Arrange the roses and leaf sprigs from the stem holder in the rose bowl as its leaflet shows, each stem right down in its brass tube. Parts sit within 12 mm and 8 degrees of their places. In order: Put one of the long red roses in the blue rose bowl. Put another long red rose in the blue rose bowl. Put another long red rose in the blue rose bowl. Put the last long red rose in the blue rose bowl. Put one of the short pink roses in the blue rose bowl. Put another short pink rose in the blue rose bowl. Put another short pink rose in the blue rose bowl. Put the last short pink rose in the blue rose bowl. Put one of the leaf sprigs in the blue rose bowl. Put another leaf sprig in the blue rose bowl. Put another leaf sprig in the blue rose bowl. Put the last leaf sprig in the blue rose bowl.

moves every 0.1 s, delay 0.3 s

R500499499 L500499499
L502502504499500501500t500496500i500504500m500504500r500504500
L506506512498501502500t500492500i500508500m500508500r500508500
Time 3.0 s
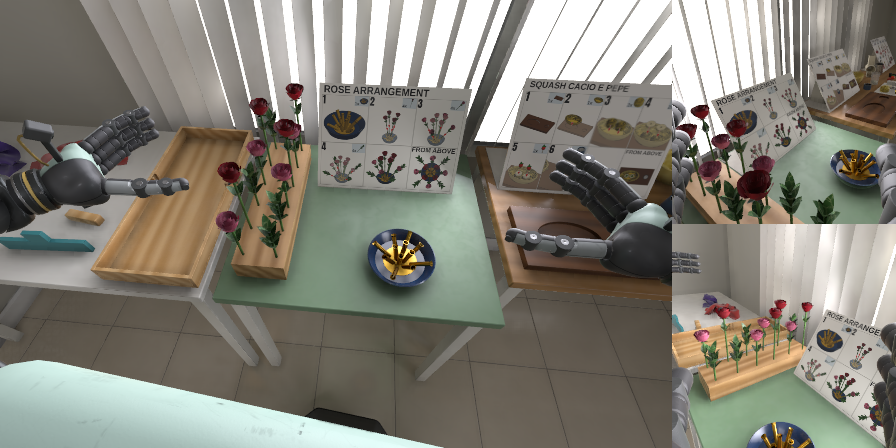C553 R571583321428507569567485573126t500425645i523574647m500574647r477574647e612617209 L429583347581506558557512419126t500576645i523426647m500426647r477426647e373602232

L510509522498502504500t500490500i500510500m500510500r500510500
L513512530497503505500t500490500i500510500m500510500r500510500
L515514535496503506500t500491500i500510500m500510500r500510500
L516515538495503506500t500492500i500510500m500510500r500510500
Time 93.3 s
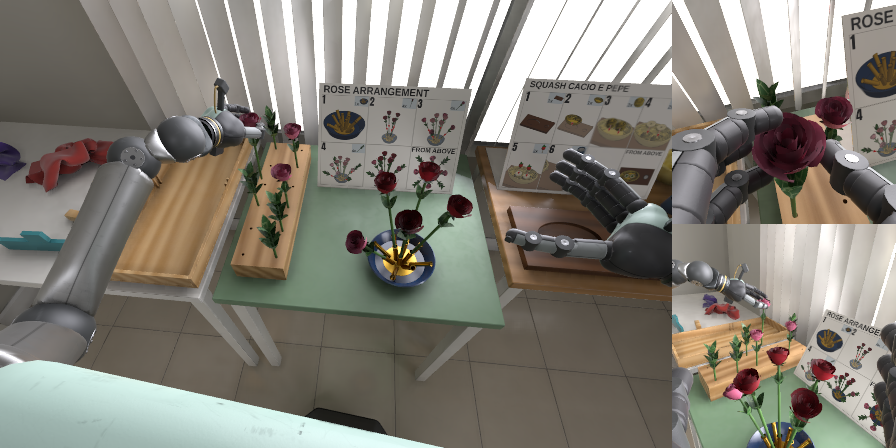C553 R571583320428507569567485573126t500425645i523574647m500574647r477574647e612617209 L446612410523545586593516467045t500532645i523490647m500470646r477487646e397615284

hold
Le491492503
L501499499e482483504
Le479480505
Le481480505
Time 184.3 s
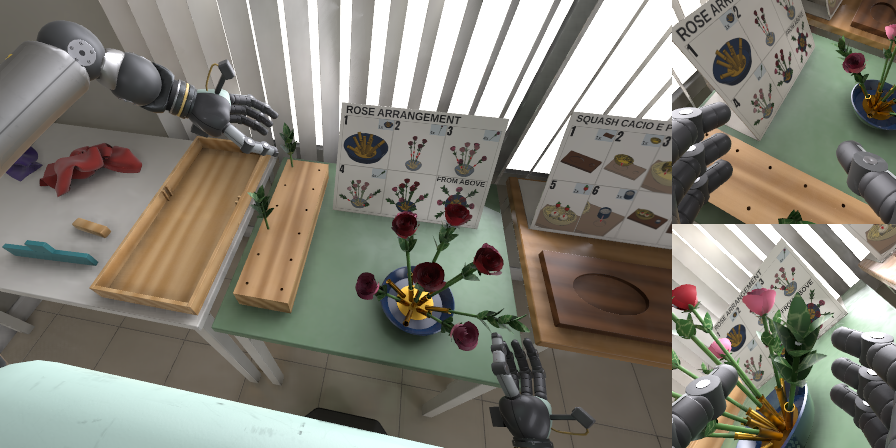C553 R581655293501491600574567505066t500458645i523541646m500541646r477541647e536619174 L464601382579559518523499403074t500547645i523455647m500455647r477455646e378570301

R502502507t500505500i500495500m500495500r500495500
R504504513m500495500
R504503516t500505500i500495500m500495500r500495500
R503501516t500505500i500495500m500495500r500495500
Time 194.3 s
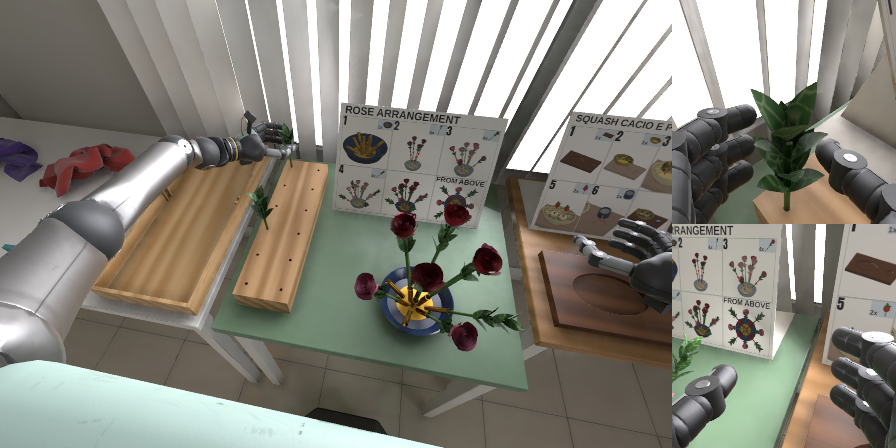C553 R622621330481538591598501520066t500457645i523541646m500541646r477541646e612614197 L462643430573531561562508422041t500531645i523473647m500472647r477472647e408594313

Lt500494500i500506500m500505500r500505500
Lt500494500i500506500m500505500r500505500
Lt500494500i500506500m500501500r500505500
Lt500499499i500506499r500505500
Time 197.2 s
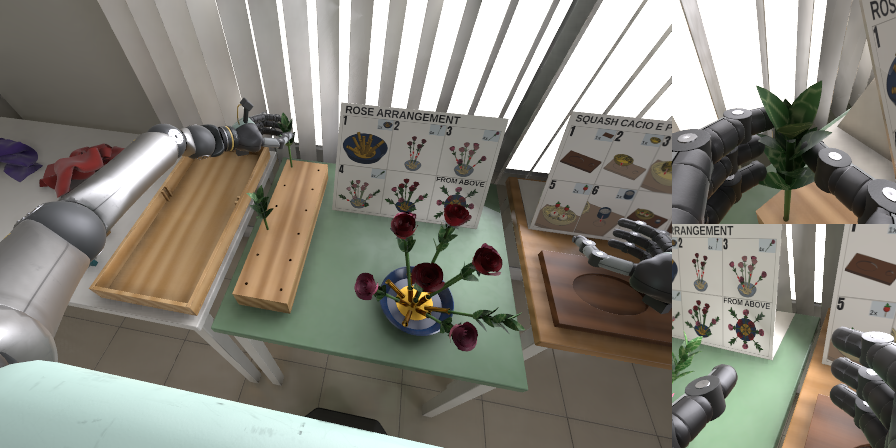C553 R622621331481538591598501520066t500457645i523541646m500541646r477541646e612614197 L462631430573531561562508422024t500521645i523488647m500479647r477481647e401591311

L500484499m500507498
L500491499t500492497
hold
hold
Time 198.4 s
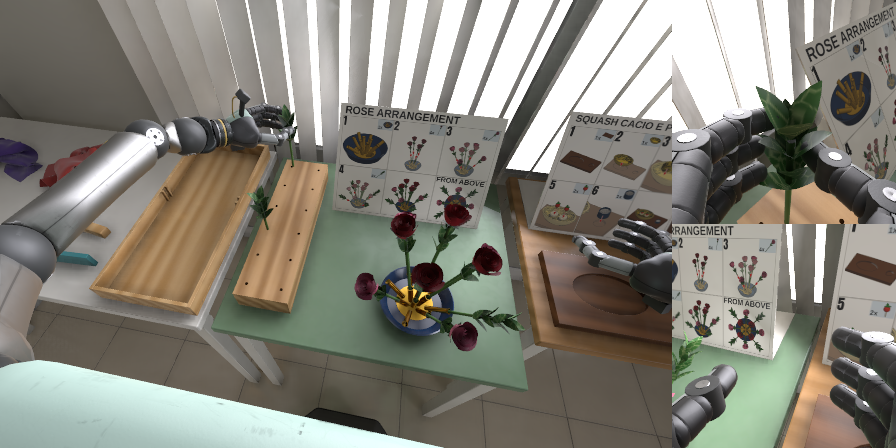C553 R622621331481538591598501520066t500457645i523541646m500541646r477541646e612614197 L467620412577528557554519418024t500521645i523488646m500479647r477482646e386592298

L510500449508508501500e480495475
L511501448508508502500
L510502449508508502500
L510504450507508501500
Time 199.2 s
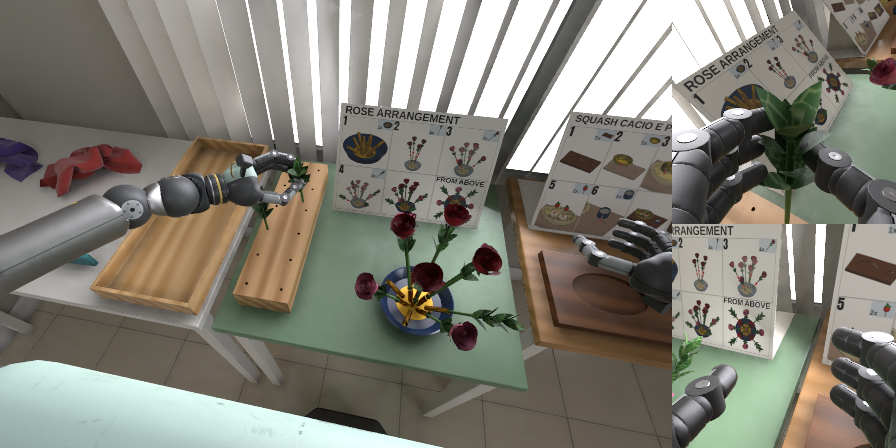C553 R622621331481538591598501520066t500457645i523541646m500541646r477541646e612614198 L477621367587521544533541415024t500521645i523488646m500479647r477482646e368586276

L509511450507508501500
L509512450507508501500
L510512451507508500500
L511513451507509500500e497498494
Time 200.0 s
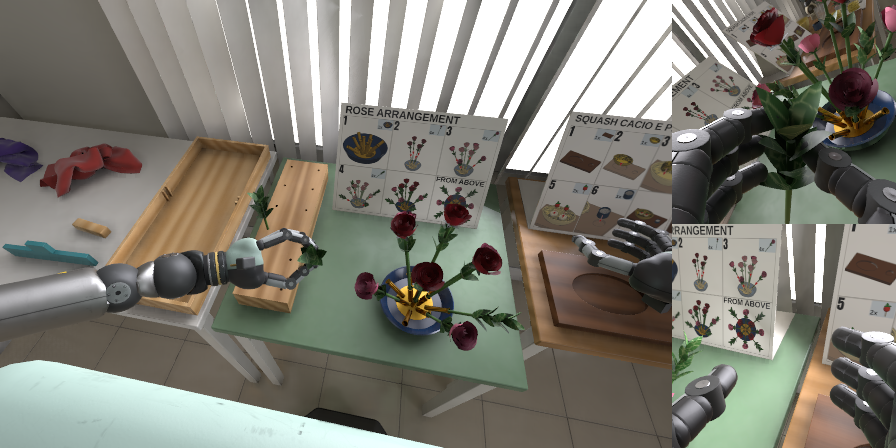C553 R622621331481538591598501520066t500457645i523541646m500541646r477541646e612614198 L486631324595516526512560421024t500521645i523488646m500479647r477482646e362581266

L523513456507511498500
L526512459508511497500i500503499m500508497r500506498
L531512461509511497500
L535510465509512496500
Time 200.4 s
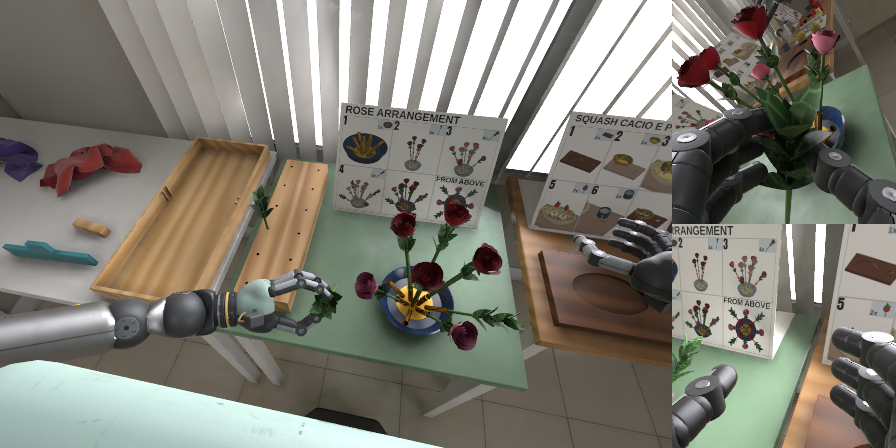C553 R622620331481538591598501520066t500457645i523541646m500541646r477541646e612614198 L494638304598512514501568427024t500521645i523488646m500479647r477482646e365588263

L535508471508511495500
L533508476507510495500
L526507481506508496500
L519506486505506497500
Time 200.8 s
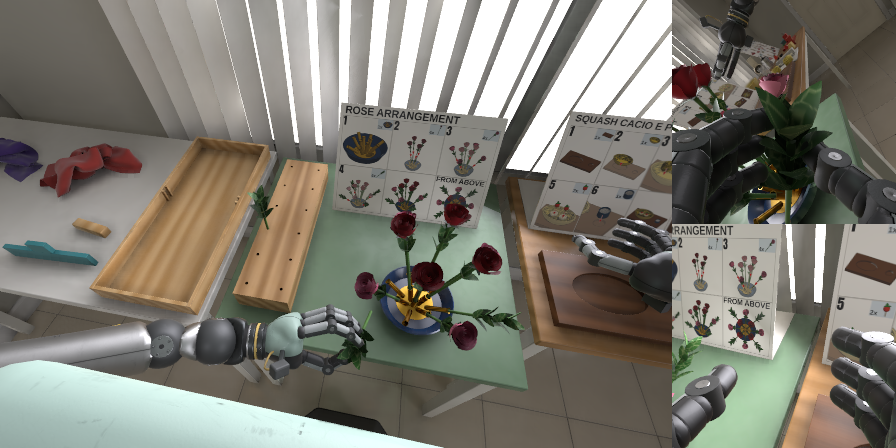C553 R622621331481538591598501520066t500457645i523541646m500541646r477541646e612614198 L509642289600505498495577437024t500521645i523488646m500479646r477482646e374602263

L510503493502504498500
hold
hold
hold
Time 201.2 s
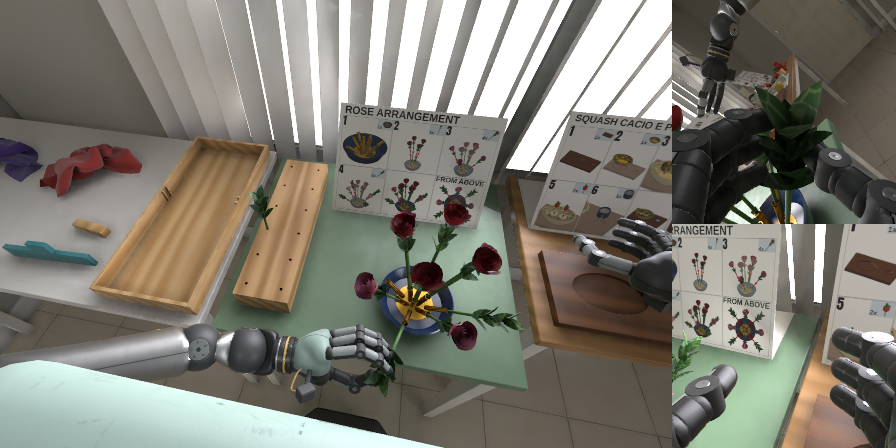C553 R622621331481538591598501520066t500457645i523541646m500541646r477541646e612614198 L518645283599501489493582443024t500521645i523488646m500479646r477482646e380609265

L499499499
hold
L499500500
hold
L499500499
L499500499
hold
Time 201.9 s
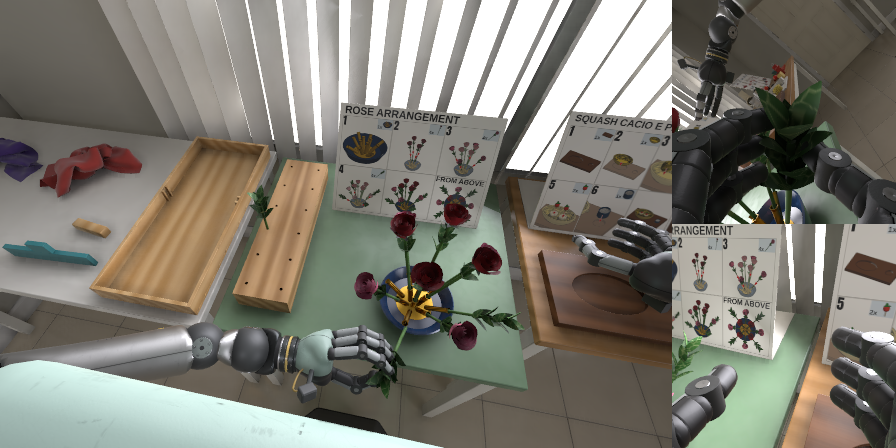C553 R622621331481538591598501520066t500457645i523541646m500541646r477541646e612614198 L518645283599501489493581442024t500521645i523488646m500479646r477482646e381610266

hold
L498500500501499501500
L498501500501498502500
L498503501500498502500
L499503502500498501500
L500503502
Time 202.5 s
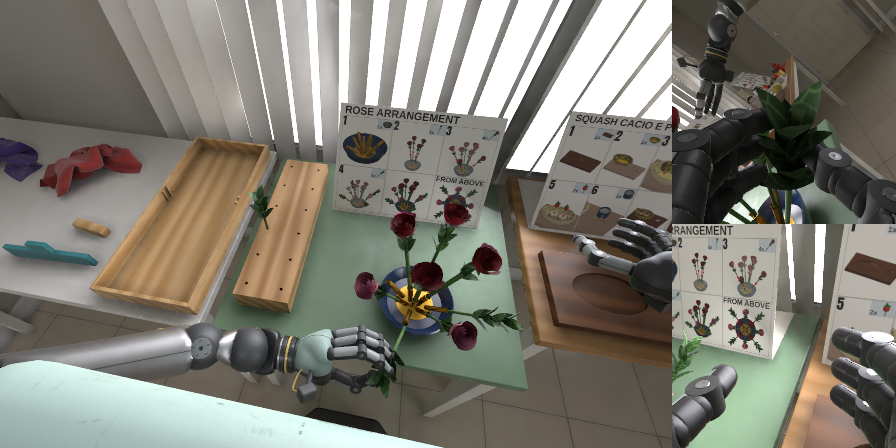C553 R622621331481538591598501520066t500457645i523541646m500541646r477541646e612614198 L518646283599502490492582443024t500521645i523488646m500479646r477482646e380610265

L502503502
L503503502
L503502502
L503502502
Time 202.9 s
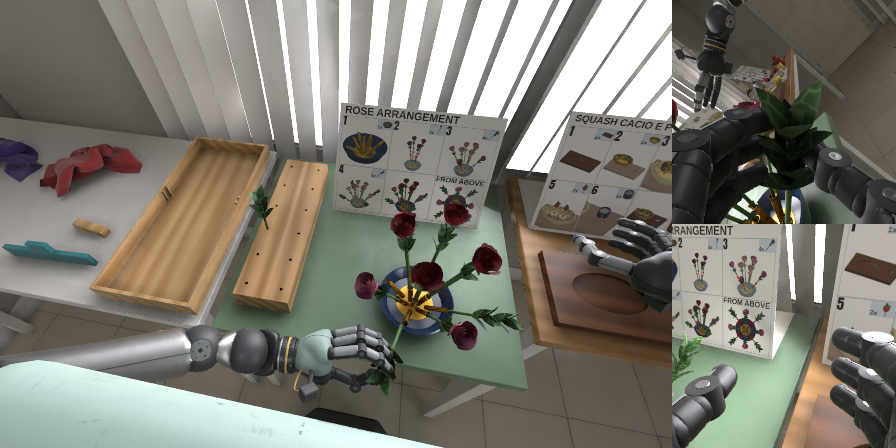C553 R622621331481538591598501520066t500457645i523541646m500541646r477541646e612614198 L518647284600503492493582443024t500521645i523488646m500479646r477482646e381610265

L503502503
L503502503
L503503503
L502503502
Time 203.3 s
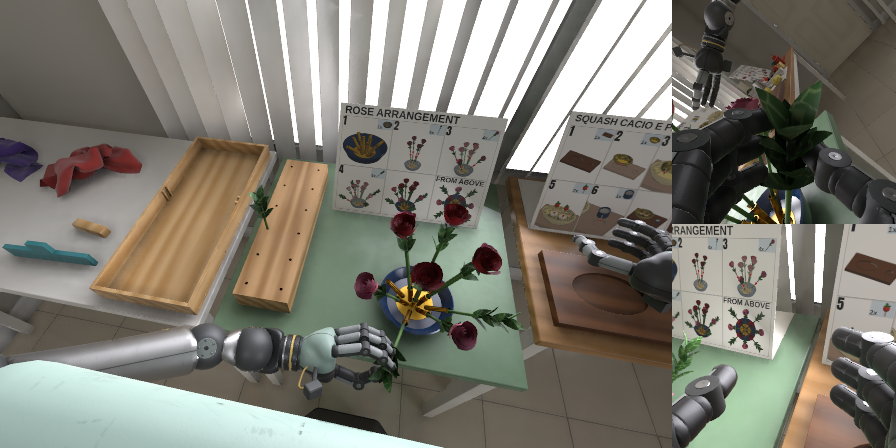C553 R622621331481538591598501520066t500457645i523541646m500541646r477541646e612614198 L520649286600503492493582443024t500521645i523488646m500479646r477482646e383612266

L501503503i500502500r500506498
L501503503
L501503503
L501503503
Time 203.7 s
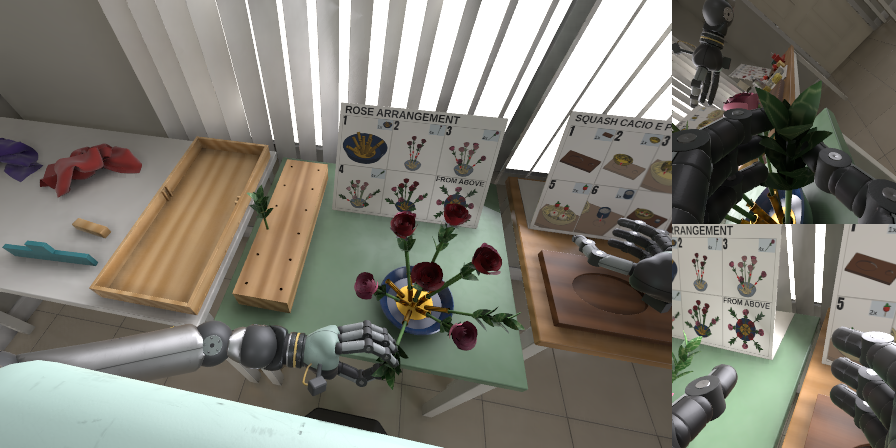C553 R622621331481538591598501520066t500457645i523541646m500541646r477541646e612614198 L521650287600503492493582443024t500521645i523488646m500479646r477482646e384613266

L501503503
L501503503
L501503503e503500505
L501503504
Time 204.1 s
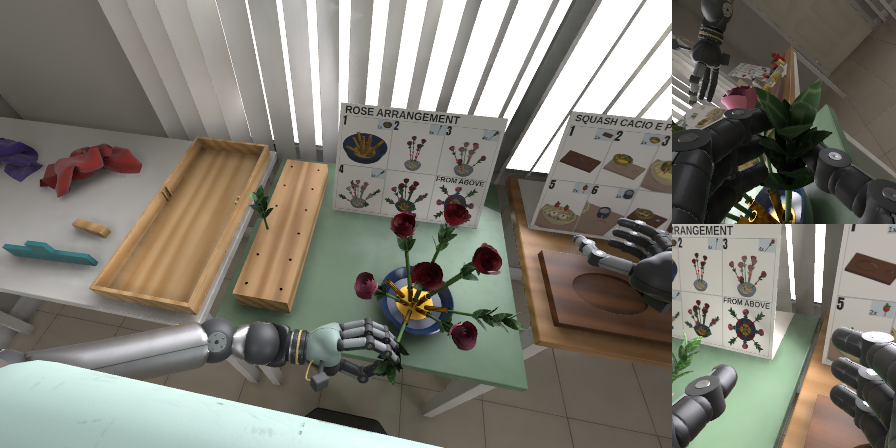C553 R622621331481538591598501520066t500457645i523541646m500541646r477541646e612614198 L522652289600503492493582443024t500521645i523488647m500479646r477483646e386614267

L501503504
L501503503
L501503503
L501503503
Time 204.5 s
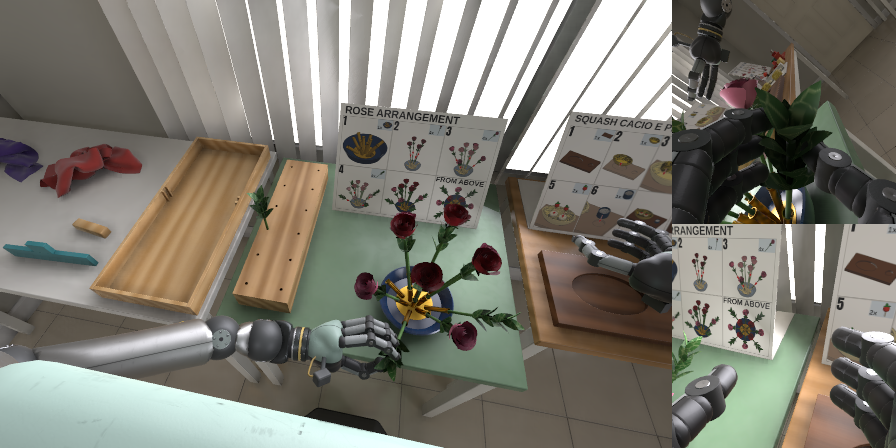C553 R622621331481538591598501520066t500457645i523541646m500541646r477541646e612614198 L522653291600503492493582443024t500521645i523488647m500479646r477483646e387615269

L502502503
L502502503
L501503503
L501503503
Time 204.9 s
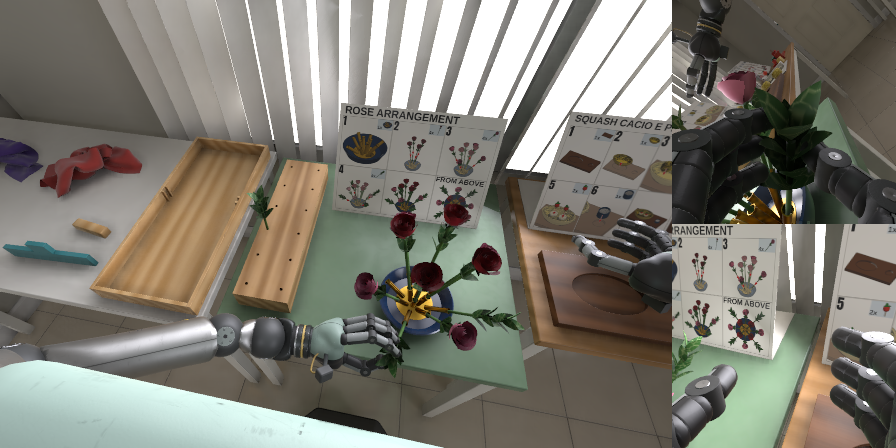C553 R622621331481538591598501520066t500457645i523541646m500541646r477541646e612614198 L524655292600503492493582443024t500521645i523488647m500479646r477483646e389616270

L501503503
L501503503
L502503503
L499499499
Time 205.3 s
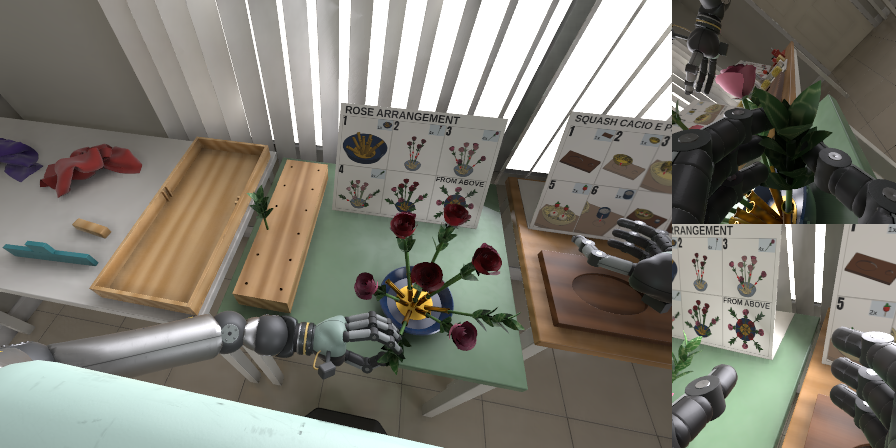C553 R622621331481538591598501520066t500457645i523541646m500541646r477541646e612614198 L524656294600503492493582443024t500521645i523488647m500479646r477483646e390617270

hold
hold
hold
hold
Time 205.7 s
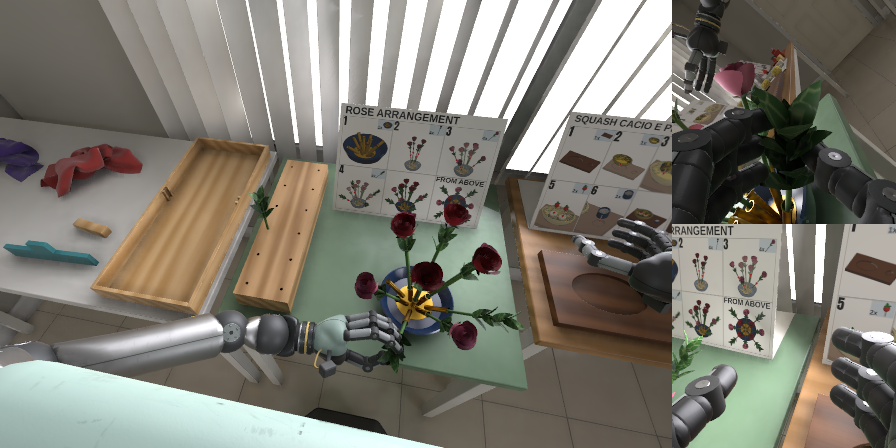C553 R622621331481538591598501520066t500457645i523541646m500541646r477541646e612614198 L525656294600503492493582443024t500520645i523488647m500479646r477483646e390617270

hold
Lt500496499m500504499r500503499
Lt500499500i500501500m500501500r500501500
Lt500501500i500499500m500499500r500499500
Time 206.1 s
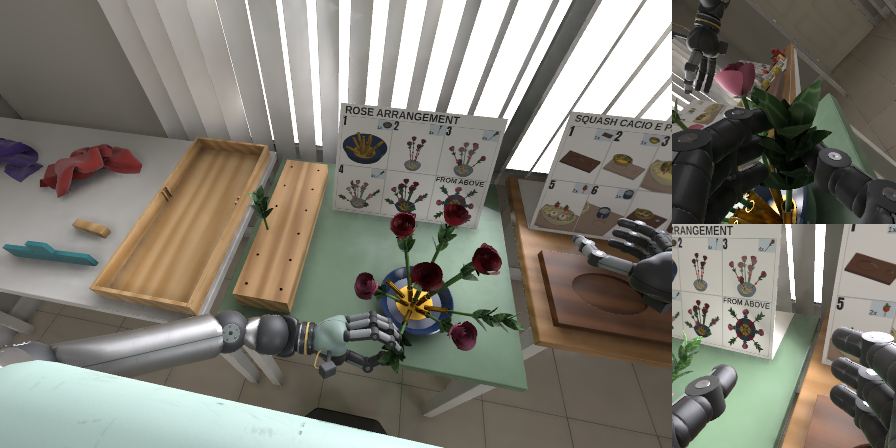C553 R622621331481538591598501520066t500457645i523541646m500541646r477541646e612614198 L525656294600503492493582443024t500520645i523488647m500479646r477483646e390617270

hold
Lt500501500i500498500m500498500r500499500
Lt500501500r500499500
Lt500505500i500495500m500494500r500495500
Lt500509499i500489499m500490500r500490499
Lt500512500i500483500m500489501r500489500
Lt500512500i500483500m500489500r500489500
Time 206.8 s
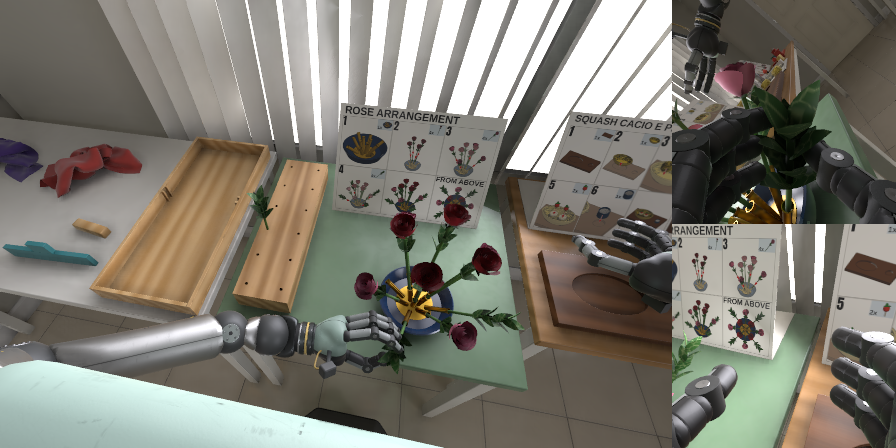C553 R622621331481538591598501520066t500457645i523541646m500541646r477541646e612614198 L525656294600503492493582443027t500522645i523486647m500477646r477481647e390617270

Lt500511500i500485500m500489500r500489500
Lt500511500i500488500m500489500r500489500
Lt500507500m500493500
Lm500498500
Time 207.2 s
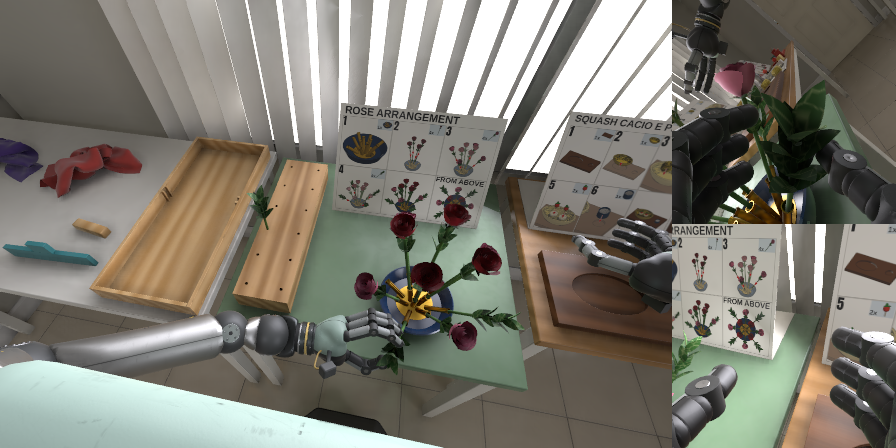C553 R622621331481538591598501520066t500457645i523541646m500541646r477541646e612614198 L525656294600503492493582443052t500534645i523469647m500464647r477468646e390617270

Lm500501500
Lm500502500
L496500500
L490499500
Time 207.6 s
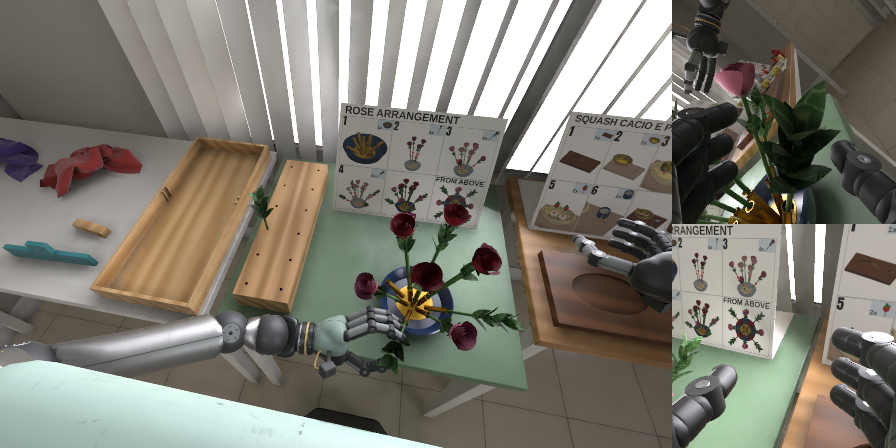C553 R622621331481538591598501520066t500457645i523541646m500541646r477541646e612614198 L525656294600503492493582443067t500542645i523460647m500457647r477459646e390617270

L482499500
L474499501
L472499501498497500500
L476500501495492499500
L479502502493488498500
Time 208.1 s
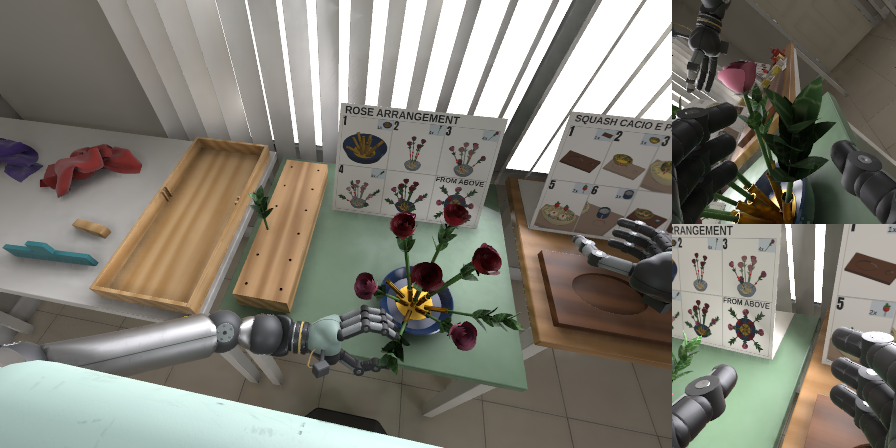C553 R622621331481538591598501520066t500457645i523541646m500541646r477541646e612614198 L519656294600503492493582443066t500542645i523460647m500458647r477459646e385613269

L480503505492485498500
L479503509491484498500
L477503513491484498500
L477501516491484497500
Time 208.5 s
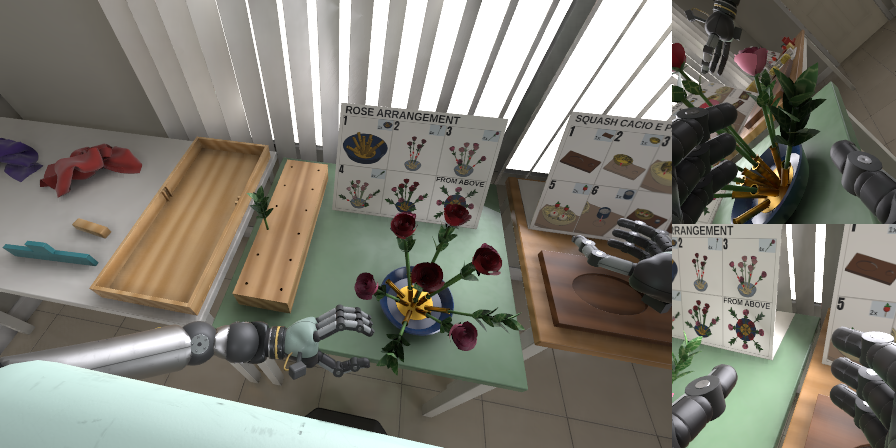C553 R622621331481538591598501520066t500457645i523541646m500541646r477541646e612614198 L510657296600502502500578437066t500543645i523460647m500458647r477459646e380610263

L477499518491484497500
L478497519491484497500
L478495521492484497500
L477493522492484497500
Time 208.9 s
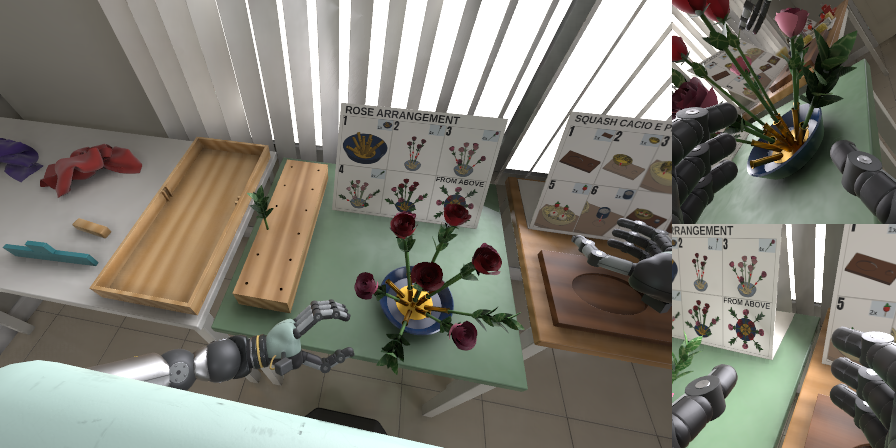C553 R622621331481538591598501520066t500457645i523541646m500541646r477541646e612614198 L500658302597501525518568429066t500543645i523460647m500458647r477459646e376608253

L477492522491484496500e496495488
L477491523491484496500
L476490523492484496500
L476489523492484497500
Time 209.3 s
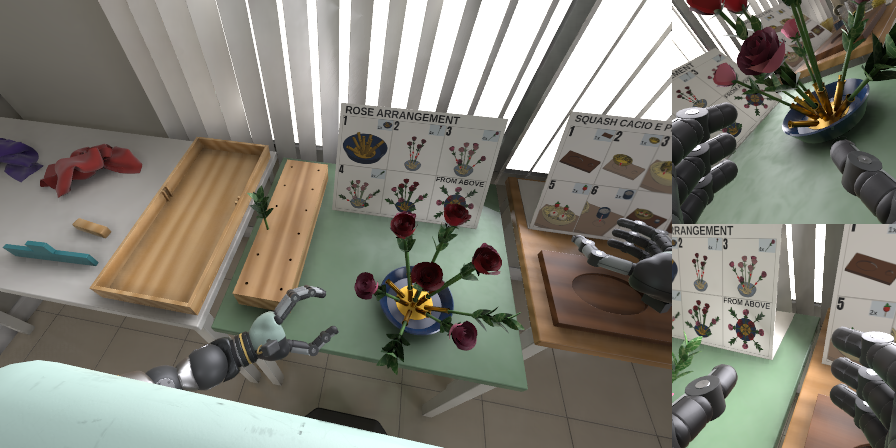C553 R622621331481538591598501520066t500457645i523541646m500541646r477541646e612614198 L490656312588502547538557427066t500543645i523460647m500458647r477459646e374606245

L476489523492484497500
L476489523491484496500
L477489523491484496500
L477489523492484496500
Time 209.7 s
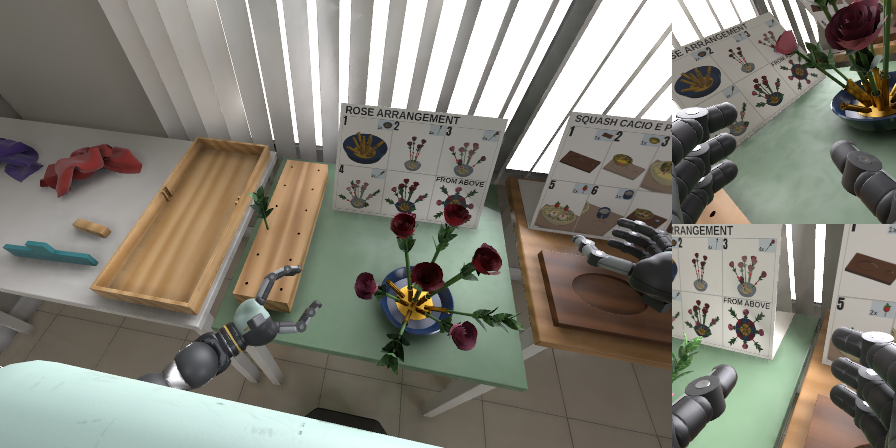C553 R622621331481538591598501520066t500457645i523541646m500541646r477541646e612614198 L478651324573505568560544433066t500543645i523460647m500458647r477459646e372603240

L476489523492485496500
L476490523491485496500
L477490524491484496500
L478490525491484496500
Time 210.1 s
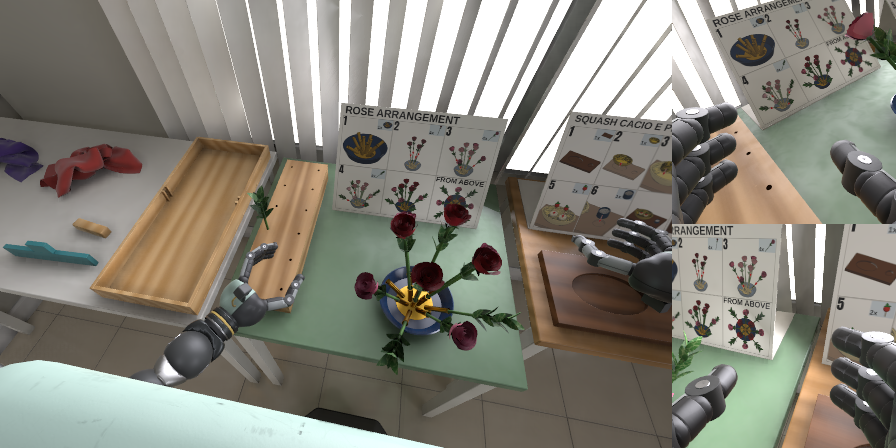C553 R622621331481538591598501520066t500457645i523541646m500541646r477541646e612614198 L468647335555511583577531444066t500543645i523460647m500458647r477459646e372603237

L479490525491485496500e505507505
L480491525492485496500e506508508
L483492524492486496500e508511508
L487493521493489497500
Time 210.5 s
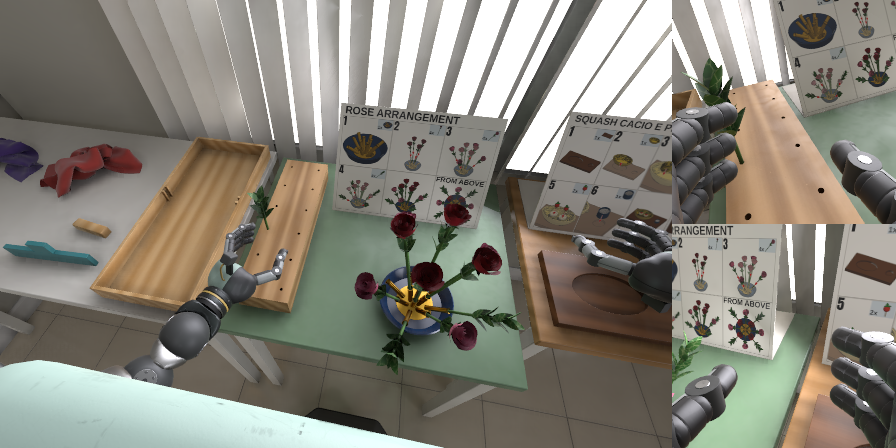C553 R622621331481538591598501520066t500457645i523541646m500541646r477541646e612614198 L457643346536521591590519460066t500543645i523460647m500458647r477459646e374605237

L490494517495491498500
L493496511497494498500
L497498505498497499500
hold
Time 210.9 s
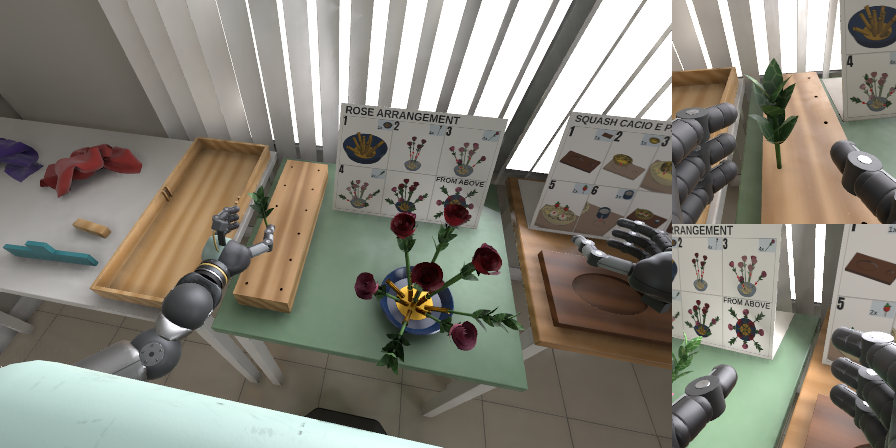C553 R622621331481538591598501520066t500457645i523541646m500541646r477541646e612614198 L450640357520529593597510476066t500543645i523460647m500458647r477459646e377609241

hold
hold
L502502506t500497500i500503500m500503500r500503500
L505505513t500495500i500505500m500505500r500505500
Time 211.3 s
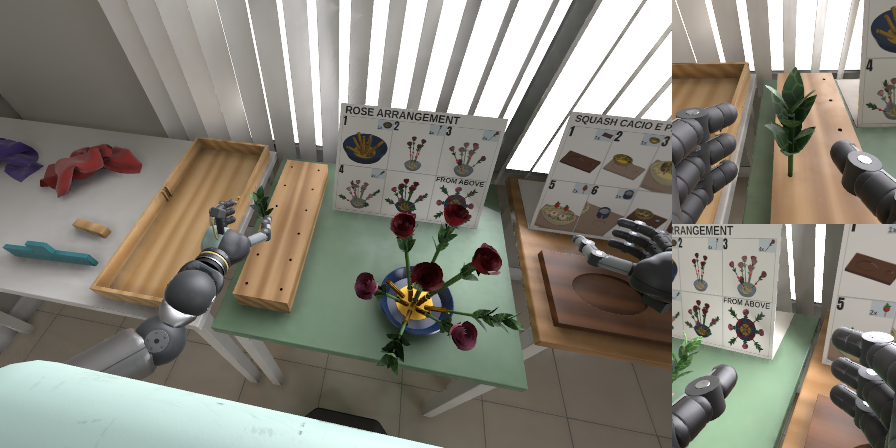C553 R622621331481538591598501520066t500457645i523541646m500541646r477541646e612614198 L449639359517531593598508480066t500543645i523460647m500458647r477459646e378610242

L506507517m500505500r500505500
L506507517t500495500i500505500m500505500r500505500
L504506515t500495500i500505500m500505500r500505500
L502504513t500495500i500505500m500505500r500505500
